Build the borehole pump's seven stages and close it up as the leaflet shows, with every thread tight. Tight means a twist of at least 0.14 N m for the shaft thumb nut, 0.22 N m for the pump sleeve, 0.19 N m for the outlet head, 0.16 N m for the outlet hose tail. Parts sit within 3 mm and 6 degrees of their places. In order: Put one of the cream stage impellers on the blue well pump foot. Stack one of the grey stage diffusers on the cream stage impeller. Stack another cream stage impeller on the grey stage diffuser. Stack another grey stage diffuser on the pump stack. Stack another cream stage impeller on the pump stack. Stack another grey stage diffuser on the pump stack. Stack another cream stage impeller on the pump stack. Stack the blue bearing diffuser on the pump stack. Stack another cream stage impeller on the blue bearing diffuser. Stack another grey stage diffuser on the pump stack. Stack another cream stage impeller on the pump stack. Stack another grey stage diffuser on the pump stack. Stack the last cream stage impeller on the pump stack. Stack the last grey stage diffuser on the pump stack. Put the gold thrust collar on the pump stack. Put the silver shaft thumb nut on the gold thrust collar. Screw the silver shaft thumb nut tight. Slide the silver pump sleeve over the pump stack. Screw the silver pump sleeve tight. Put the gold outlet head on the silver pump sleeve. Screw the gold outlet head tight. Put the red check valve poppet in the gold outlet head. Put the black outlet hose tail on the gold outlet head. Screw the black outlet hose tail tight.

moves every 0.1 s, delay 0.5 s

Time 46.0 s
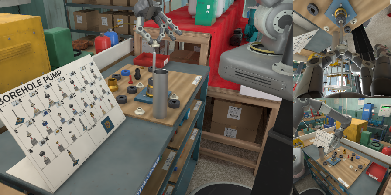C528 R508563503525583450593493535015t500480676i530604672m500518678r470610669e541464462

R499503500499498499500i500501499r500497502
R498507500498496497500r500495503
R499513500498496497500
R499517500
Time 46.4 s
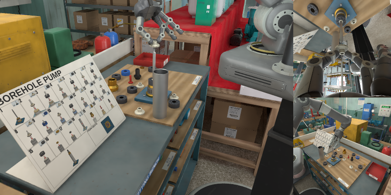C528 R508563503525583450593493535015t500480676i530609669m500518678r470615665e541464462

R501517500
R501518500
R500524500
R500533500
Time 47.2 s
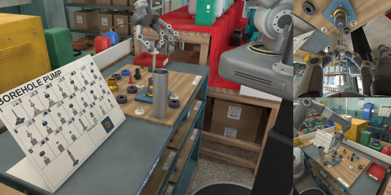C528 R508572503530581450591491540015t500480676i530610668m500518678r470610668e535470465

R500524500i500495503m500492497r500495503
R501516500t500506498i500494504m500491497r500493504
R501511500t500505499i500493504m500492498r500493504
R500509500t500503499i500497502m500495498r500498501
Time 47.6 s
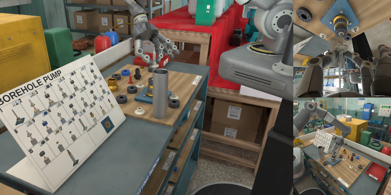C528 R508589503530581449591491540015t500480676i530610668m500518678r470610668e528479467

R500505500i500503499r500503498
Ri500506497m500495498r500506497
Ri500505497r500505497
Rt500504499i500502498m500493499
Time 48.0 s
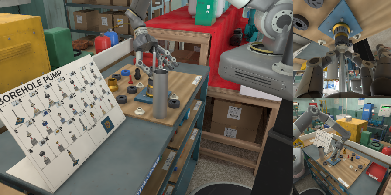C528 R508601503530581449591491540015t500480676i530606671m500518678r470605671e524486468

Ri500500499m500494499r500499500
Rt500501500i500499500m500498500r500499501
Rt500499500i500500501m500501500
Rt500498500i500500501m500503500
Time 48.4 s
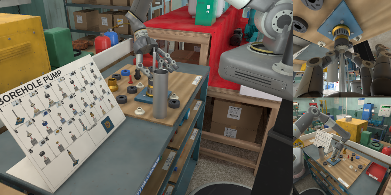C528 R508603503530581450591491540015t500480676i530605671m500518678r470604671e524487469

R500501501t500497500m500504500
R496498508t500496500m500505500
R492494517t500496500i500504497m500503500r500505497
R485494525500497500500t500494500i500510493m500505500r500511492
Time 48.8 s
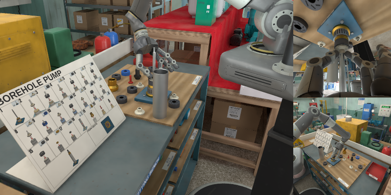C528 R508603503530581450591491540015t500479676i530607669m500518678r470607670e524487468

R478496530500492501500t500497500i500513491m500503500r500513490
R475500529500481501500t500495500i500511491m500505500r500511491e492526517
R476503526500469501500t500497500i500507494m500503500r500508494
R475506523500464501500t500495499i500505496m500505500
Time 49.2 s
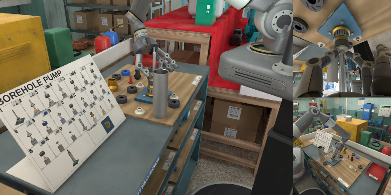C528 R507603504530581450591491540022t500477676i530607670m500522678r470607670e524488469

R473507523500464501500t500497499i500503497m500503500
R472509524500463501500t500495500i500503497m500505500
R472510524500463501500m500503500r500500499
R472510523500463501500t500495500i500502498m500504500
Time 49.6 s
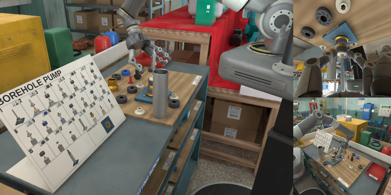C528 R499601517537581455584492553031t500472676i530620662m500526678r470619661e522496477

R472510524500462501500m500503500r500502498
R472511524500462501500t500495500m500504500
R473511524500463501500t500497500
R474510524500463501500t500496500m500504500
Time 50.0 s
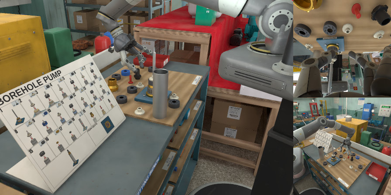C528 R487604529554582480543493590041t500467676i530622659m500531678r470624657e518510481

R475510524500463502500
R477510522500462502500t500495500m500504500
R479510519500463501500t500497500
R481513516500471501500t500497500m500503500
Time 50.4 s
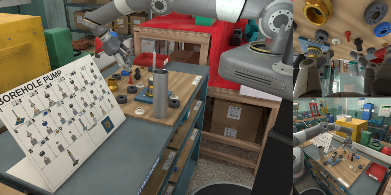C528 R475609540556582512488494599050t500462676i530624657m500535678r470622660e515522481

R483517515500481501500t500498500
R489518511500490501500
R495515505
R498508501
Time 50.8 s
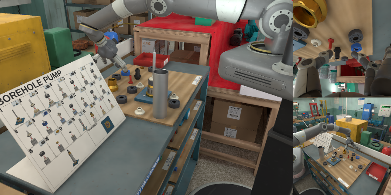C528 R465613550543583535443495582056t500459676i530624657m500539678r470623658e514521478

hold
hold
R500500500
hold
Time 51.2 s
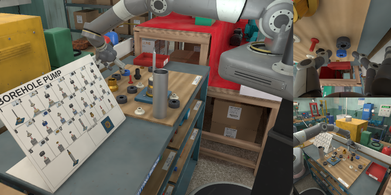C528 R457619558528583548417496555062t500456676i530624657m500542678r470623658e514522478

hold
R500507500
R500512500
R500513500
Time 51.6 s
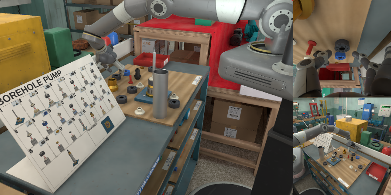C528 R456622559526583548416495554063t500456676i530624657m500542678r470623658e514524479

R499510500
R500506500
Rt500504500m500496500r500502498
R500500500500499500500t500505500m500495500
Rm500495500
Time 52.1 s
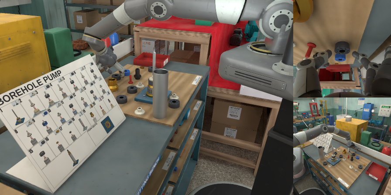C528 R456624558526583548416495554063t500456676i530624657m500542678r470623658e514526479

Rt500505500m500495500r500502498
Rt500505500m500495500
Rt500505500m500495500
Rt500501500m500499500
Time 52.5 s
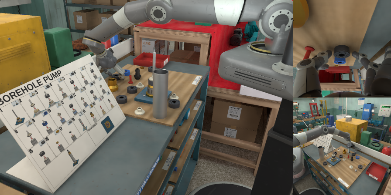C528 R456628559526583548416495554062t500456676i530624657m500541678r470623658e514529480

Rt500503500i500499501m500494499r500502498
Rt500506498i500494505m500488497r500499501
R500498500t500510498i500493506m500484496r500494505
R501489499i500492506m500486496r500492506
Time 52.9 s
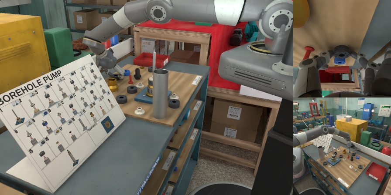C528 R456628558526583549415495553051t500461676i530624657m500536678r470622659e514529479

R504478496500501500500t500511498i500492506m500485496r500491507
R510465489500506500500i500492506r500493505
R517456481500512500500t500510498i500492505r500493505
R522454476500516500500i500492505r500496503
R525455474500518499500i500492505r500497502
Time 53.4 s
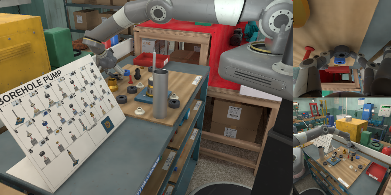C528 R456628558526583549416495553047t500463676i530621660m500533678r470620661e514528479

R525456473500519499500i500492505r500499500
R526457472500519499500i500492504
R528458471500519499500i500493503
R529460470499519499500e511471483
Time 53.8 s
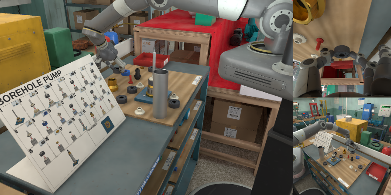C528 R460614554530584546421495561046t500464676i530610668m500533678r470610669e515514475

R529463470499519498500i500497502
R529466469499519498500
R531468467500518499500
R533470465500518499500
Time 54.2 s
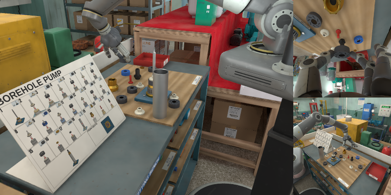C528 R472594542540584537440494580046t500464676i530600674m500533678r470603673e519496467

R534473464499518498500
R534477465499518498500
R530482469499517499500
R524487473499514499500
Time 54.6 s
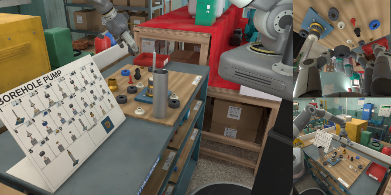C528 R484578528549584524464494593046t500464676i530596676m500533678r470601674e525482459

R516496482499509498500
R509503491
R503504496
hold
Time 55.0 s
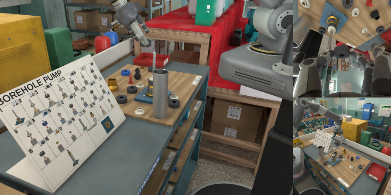C528 R499566512554584511490494599046t500464676i530595677m500533678r470601674e535468452

hold
hold
hold
hold
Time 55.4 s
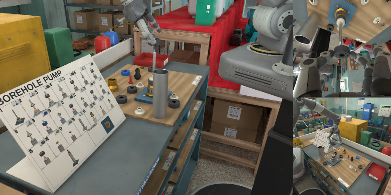C528 R507564503555583502504495600046t500464676i530595677m500533678r470601674e541463449

hold
hold
hold
R499503499
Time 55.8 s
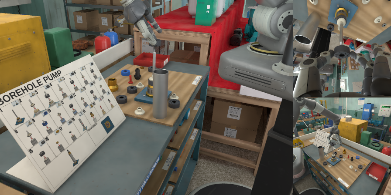C528 R507564503556583502504495600046t500464676i530595677m500533678r470601674e540463449

R499509498
R499520498
R500530499500500501500
R500538500
R500543500
R500545500e481522499
R500543500
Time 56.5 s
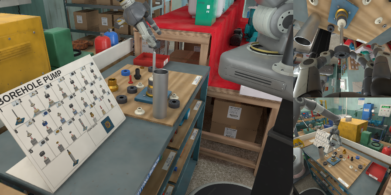C528 R507567502556583502504495600046t500464676i530595677m500533678r470601674e540464449

R500537500
R501530501
R501521500
R500514499
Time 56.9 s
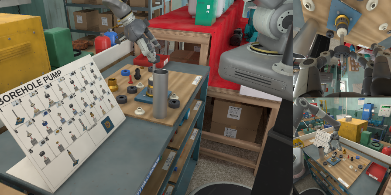C528 R507585502556583502504495600046t500464676i530595677m500533678r470601674e533471450

R500510500
R500508501
R500504500
R500501500
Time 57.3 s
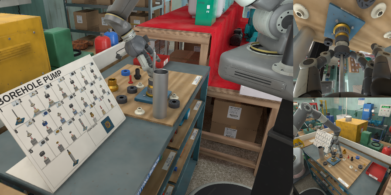C528 R507599502556583502504495600046t500464676i530595677m500533678r470601674e526480450

hold
hold
Rt500505499m500492499r500503498
Rt500501500m500499500r500501500
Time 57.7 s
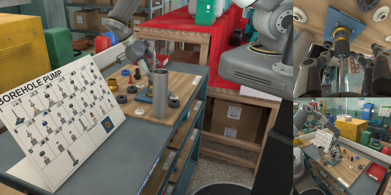C528 R507604502555583502504495600046t500464676i530595677m500533678r470601674e524483451

Rt500498500m500501500
R499500500t500497500m500502500
R492495500t500496500m500503500
R484489502t500492500i500508496m500508500r500507496
R477483510t500494500i500517491m500507500r500513491
R476482520500498500500t500501500i500521487m500501500r500511493
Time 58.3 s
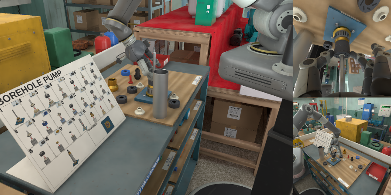C528 R507604502555584502504495600048t500463676i530595677m500534678r470601675e524483451

R485489533500492500500t500503500i500518487m500497500r500510492
R497498543500486499500t500504500i500514488m500496500r500513489
R508505548501485500500t500501500m500498500r500511491
R515510550501486500500t500504499i500502498m500494499r500505496
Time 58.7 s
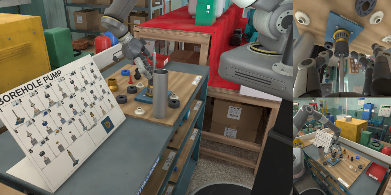C528 R502601503555584502504495600059t500458676i530599675m500540678r470605672e524483451

R517512551501486500500t500503500i500502499m500496500r500502498
R517512551501486501500t500505500m500495500
R518513549501486501500t500504500i500501499m500496500
R519516547501486501500t500505500m500495500
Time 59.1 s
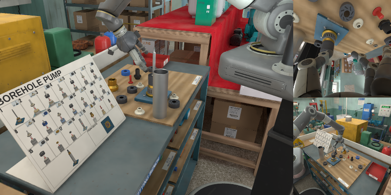C528 R497598519555583510489495599056t500459676i530621659m500538678r470620661e522486458

R518522542501488501500t500505500m500495500
R517526535501491501500t500505500m500495500
R516529526t500504500m500497500
R515530518501498501500t500502500i500504496m500497499r500500501
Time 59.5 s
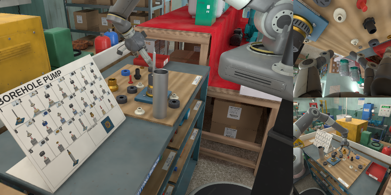C528 R504603542551583522469495595047t500463676i530625657m500533678r470624657e523488466

R511524511t500505499i500502498m500492498r500496504
R507515505t500501500i500504496m500498500r500499501
R503507501t500504499i500503497m500494499r500498502
Rt500500501i500505496m500504501r500502498
